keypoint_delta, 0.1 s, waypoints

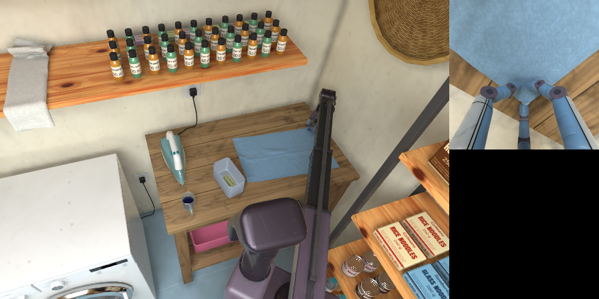R 560 1234 1182, -2 100 -2, -48 1 88, 29, tips 0 -13 147, 11 7 147, -36 20 147. Camera 1250, 3 77 64, 100 -4 0

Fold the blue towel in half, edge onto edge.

R500500500492499513508499485t500500500i500500500m508495503
